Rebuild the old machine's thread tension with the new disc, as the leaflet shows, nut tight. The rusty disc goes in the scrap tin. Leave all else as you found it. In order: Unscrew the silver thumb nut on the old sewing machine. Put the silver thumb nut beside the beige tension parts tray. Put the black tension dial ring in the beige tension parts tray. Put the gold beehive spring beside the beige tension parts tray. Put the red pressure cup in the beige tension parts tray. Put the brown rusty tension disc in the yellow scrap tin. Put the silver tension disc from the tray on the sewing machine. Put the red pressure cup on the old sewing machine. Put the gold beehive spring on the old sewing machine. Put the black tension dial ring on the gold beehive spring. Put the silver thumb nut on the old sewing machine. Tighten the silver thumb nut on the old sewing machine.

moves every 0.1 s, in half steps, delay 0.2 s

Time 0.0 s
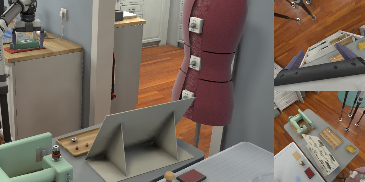C522 R380641722500600500591500542110e344623649

hold
B503502500
B510506500
B520512500
B531519500
B540525500
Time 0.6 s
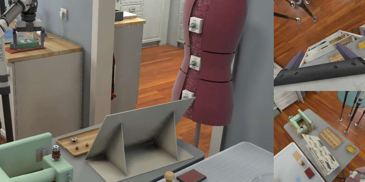C522 R383641720501600500591500542110e348622647

B547530500
B552533500
B556535499
B558535499
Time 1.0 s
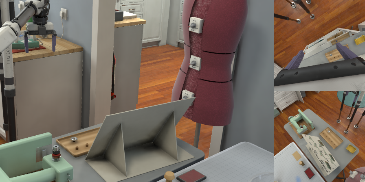C522 R402641708500600500591500542110e366622635

B558535500
B555534500
B551532500
B545528500
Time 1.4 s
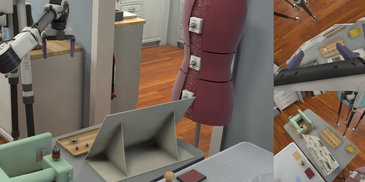C522 R425641692500600500591500542110e389623619

B537523500
B528517499
B518511499
B508505500
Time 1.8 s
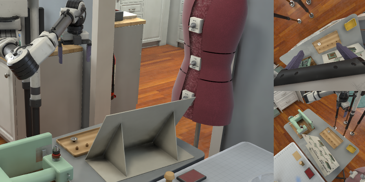C522 R441641681500600500591500542110e405623609

hold
hold
hold
hold
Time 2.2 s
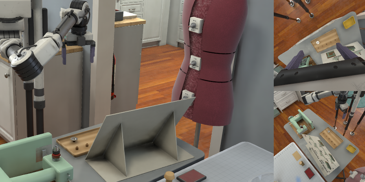C522 R443641680500600500591500542110e407623607

hold
hold
R500502492500502500500e486492494
R500504479500504500495e471490487
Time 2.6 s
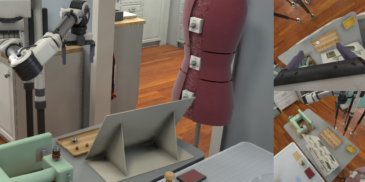C522 R443641680500600500591500542110e407623607

R498504463500506500500e451482481
R498504449500506500489e430474474
R496506428500510500500e403460471
R494508412500514500493e381444475
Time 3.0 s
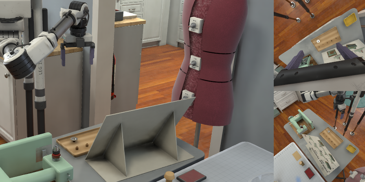C522 R443642673500600500592500539099e397619603

R492510407500514500500e373436484
R494508406500514500494e381430496
R495510408500514500500e396436506
R494510406499514498494e415466507
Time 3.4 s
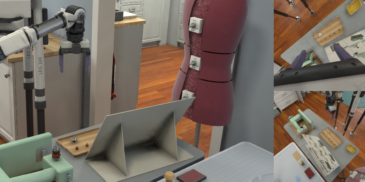C522 R442644654500600500596500529086e373606600

R496510405499514498500e438500503
R498510405500516500494
R496510405500516500500
R497510407498514501494
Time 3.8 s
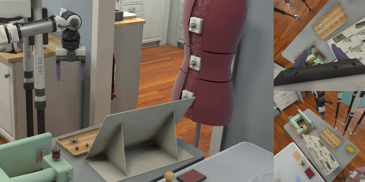C522 R441646634500600501598500519074e359604600

R497510407498514501500
R497510407498514501493e478508502
R497510407500514500500e478506502
R495510408500514500494
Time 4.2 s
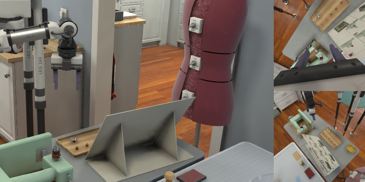C522 R441648615500600500600500509061e353607600

R496510405498514501500
R496512405498514501494
R497518407498516499500
R498526411498516499494e501512498
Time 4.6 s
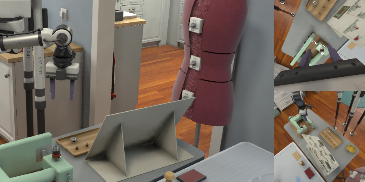C522 R440650595500600500600500499049e352609600

R498542419500514500500e503516497
R499554430500514500496e505524496
R499556446498512501500e505528496
R500550463498508501500e505524496
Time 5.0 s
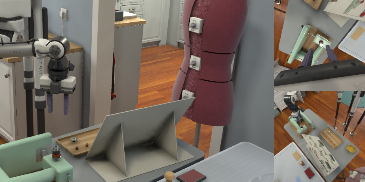C522 R439658578500600501599500488039e353613600

R502536477498506499500e501516498
R501524483
R500512492500502500500
hold
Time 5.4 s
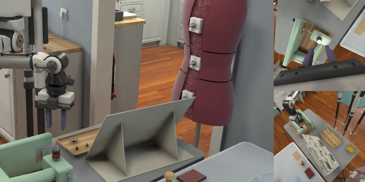C522 R439666572500600500599500483039e353617599

hold
hold
hold
R500504500
R500510500500500500497
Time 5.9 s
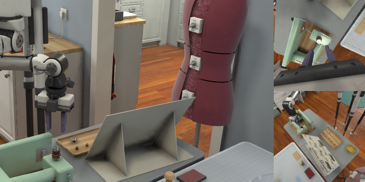C522 R439667572500600500598500483039e354617599

R501520502
R501526502
R501538504
R501546504500500500494
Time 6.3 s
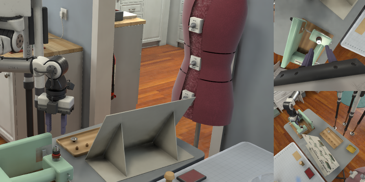C522 R440670572500600500598500483038e354619599

R501550504
R501548504e496520501
R501542502e494512502
R500534500499502498500e496514501
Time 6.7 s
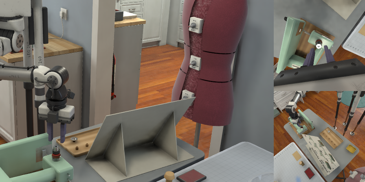C522 R440680573500600500598500483032e353625599

R498524501
R500514500
hold
hold
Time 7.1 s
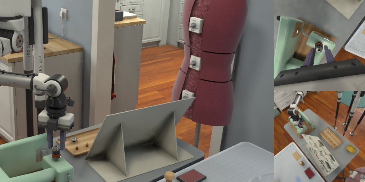C522 R440686573501600500598499482032e353627599

R500500500
hold
R500500500500500500493
R498500501
R496500499501498502500
hold
R500500500
hold
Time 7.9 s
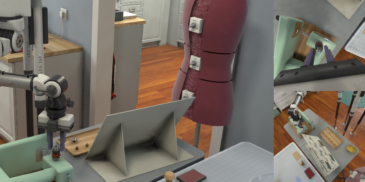C522 R439686573500600500598500483026e353627599

hold
hold
hold
R500500500500500500497
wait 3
R500500500500500500497
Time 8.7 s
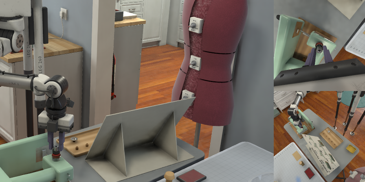C522 R439686573500600500598500483022e353627599

hold
R500500500500500500497
hold
R500500500500500500497
hold
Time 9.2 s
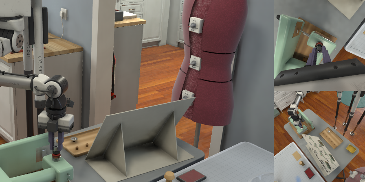C522 R439686573500600500598500483018e353627599

R500500500500500500497
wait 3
R500500500500492500500
R500500500500474500500
R500500500500462500500
R500500500500458500500
R500500500500456500500
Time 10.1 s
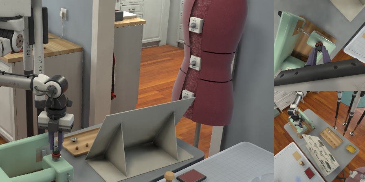C522 R439686573500600500600500498018e353627599

R500500500500456500500
R500500500500458500500
R500500500500458500497
R500500500500458500497
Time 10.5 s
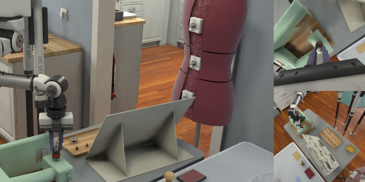C522 R439686573500600500596500529017e353628599

R500500500500456500500
R500500500500456500497
R500500500500458500500
R500500500500458500497
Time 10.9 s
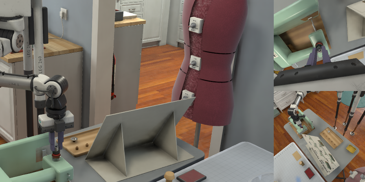C522 R439686573500600500582500557017e353628599

R500500500500460500500
R498500501500474500500
hold
hold
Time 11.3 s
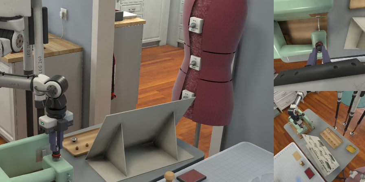C522 R440686573500600500565500576017e353629599

R500500500500492500500
R500500500501454502500
R500500500501412502500
R500500500500390500500
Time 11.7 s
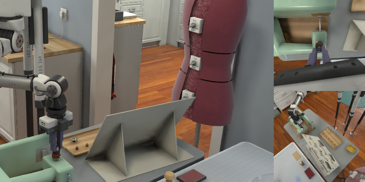C522 R440686573500600500554500584017e353629599

R500500500500384500500
R500500500500384500500
R500500500500384500500
R500500500500384500500
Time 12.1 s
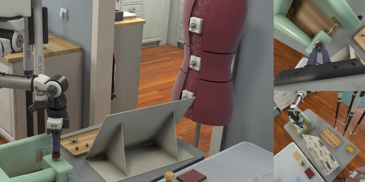C522 R440686573500600500476500597017e353630599

R498500501500382500500
R498500501500382500500
R498500501500384500500
R500500500500384500500
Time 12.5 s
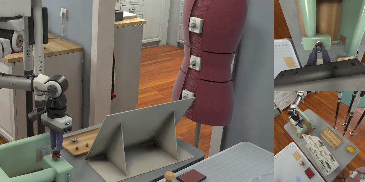C522 R439686573500600500412500547017e353630599

R500500500500384500500
R500500500500384500500
R500500500500384500500
R500500500500390500500
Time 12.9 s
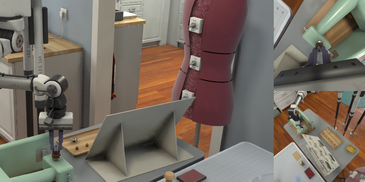C522 R439686573500600500406500466017e353631599

R500500500500430500500
R500500500500472500500
hold
hold
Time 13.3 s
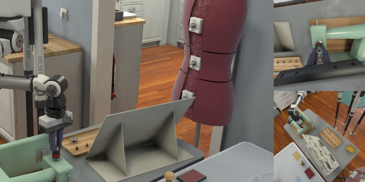C522 R439686573500600500435500424017e352631599

R500498500
R500496500
hold
hold
R500500500500500500512
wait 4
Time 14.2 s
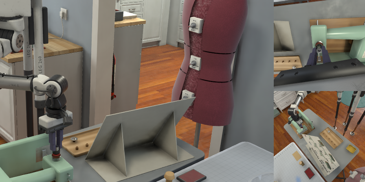C522 R439686573500600500436500424024e353631599

hold
hold
R500500500500522500500
R500500500500570500500
R500500500500608500500
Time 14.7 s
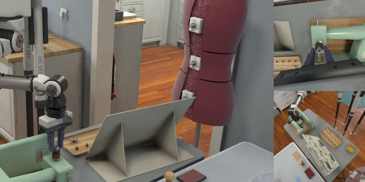C522 R439686573500600500432500427029e353631599

R502500499500622500500
R502500499500624500500
R499500498500624500500
R498500499498626501500
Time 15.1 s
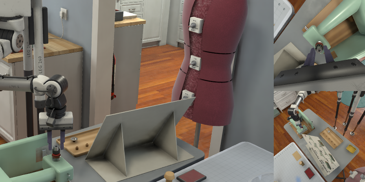C522 R439686573500600500400500500029e353635600

R500500500500626500500
R500500500500624500500
R500502500500624500500
R500502500500624500500
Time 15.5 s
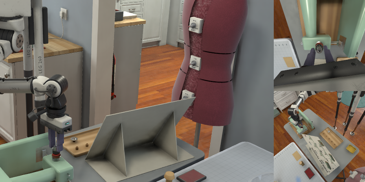C522 R439686573500600500438500579029e354640601

R502500499500624500500
R502500499500626500500
R500500500500626500500
R501500502500602500500
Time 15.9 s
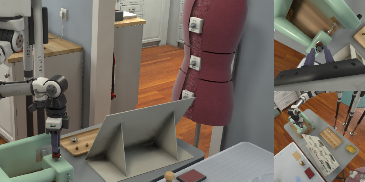C522 R439686573500600500523500597029e356646602

R500500500500554500500
R500500500
R500500500500502500500
hold
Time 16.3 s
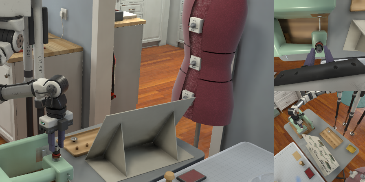C522 R439686573500600500564500577029e357650603

hold
R500500500500500500497
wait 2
R500500500500500500497
hold
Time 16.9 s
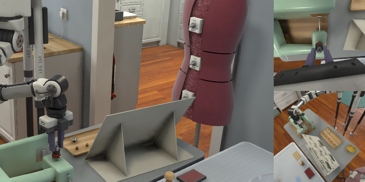C522 R439686573500600500565500576026e357650603

R500500500500500500497
hold
R500500500500500500497
hold
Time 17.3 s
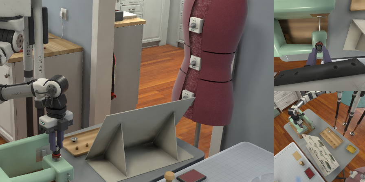C522 R439686573500600500565500576020e357650603

R500500500500500500497
hold
R500500500500500500497
hold
hold
R500500500500500500497
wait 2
R500500500500480500500
R500500500500438500500
R500500500500404500500
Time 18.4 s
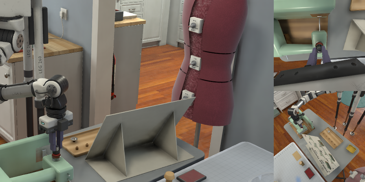C522 R439686573500600500561500579017e357650603

R500500500500390500500
R500500500500388500500
R500500500500390500500
R500500500500390500500
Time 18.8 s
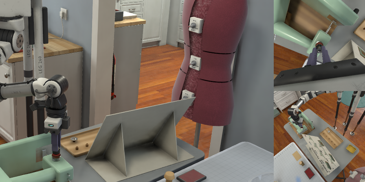C522 R439686573500600500492500600017e356647602

R500500500500388500500
R500500500500388500500
R500500500500390500500
R500500500500394500500
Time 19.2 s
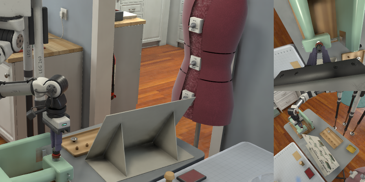C522 R439686573500600500423500564017e355644601

R500500500500428500500
hold
hold
hold
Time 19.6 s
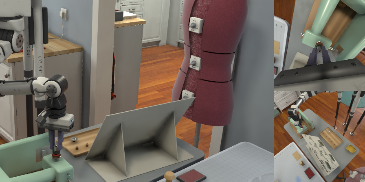C522 R439686573500600500402500517017e354642601

R500498500500500500500
hold
R500496500
hold
hold
hold
R500498500
hold
hold
R500498500500500500512
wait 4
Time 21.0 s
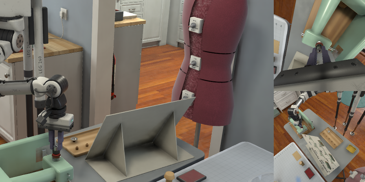C522 R439686573500600500402500517017e355642601

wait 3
R501500502500500500497
hold
R500500500
hold
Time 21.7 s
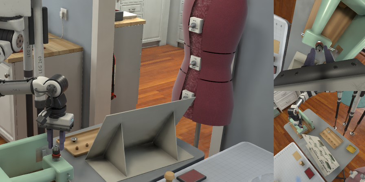C522 R439685573500600500402500517029e355642601

hold
hold
R500500500500500500497
hold
R500500500500500500497
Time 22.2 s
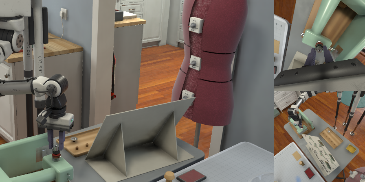C522 R439685573500600500402500517023e355642601

hold
R500500500500500500497
hold
R500500500500500500497
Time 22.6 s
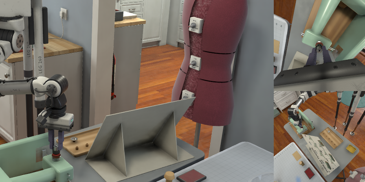C522 R439685573500600500402500517017e355642601

hold
R500500500500500500497
hold
hold
R500500500500500500497
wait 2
R500500500500490500500
R500500500500474500500
R500500500500462500500
R500500500500458500500
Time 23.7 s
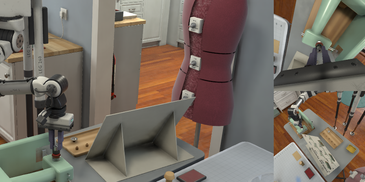C522 R439685573500600500401500513017e354642601

R500500500500458500500
R500500500500458500500
R500500500500456500500
R500500500500456500500
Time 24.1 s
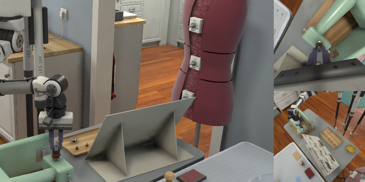C522 R439685573500600500401500483017e354641601

R500500500500458500500
R500500500500458500500
R500500500500458500500
R500500500500458500500
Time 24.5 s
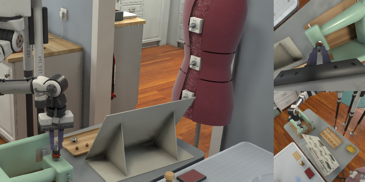C522 R439685573500600500412500453017e354640601

R500500500500458500500
R500500500500460500500
R500500500500474500500
hold
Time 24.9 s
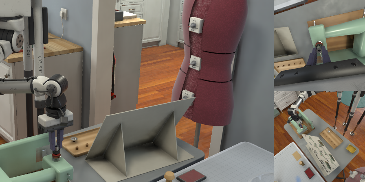C522 R439685573500600500430500429017e354640601

hold
R500500500500500500511
hold
hold
hold
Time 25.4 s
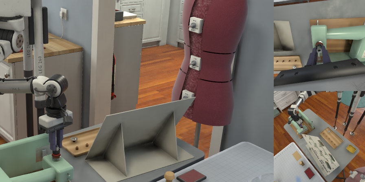C522 R439685573500600500436500423017e354640600

hold
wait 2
R500500500500526500500
R500500500500574500500
R500500500500610500500
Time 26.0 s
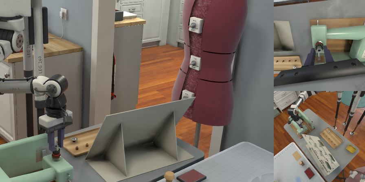C522 R439685573500600500435500424028e354640601

R500500500500624500500
R502500499500626500500
R502500499500624500500
R500500500500624500500
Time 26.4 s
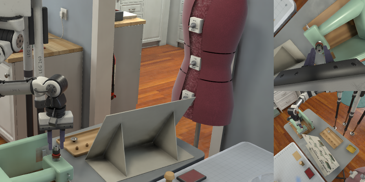C522 R439685573500600500400500492028e355645602

R500502500500624500500
R500500500500626500500
R500500500500626500500
R500500500502624499500
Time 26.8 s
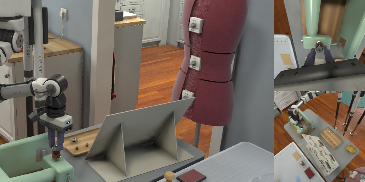C522 R439685573501600500431500572028e357652603

R501502502502624499500
R502500499501624502500
R500500500501624502500
R500500500500598500500
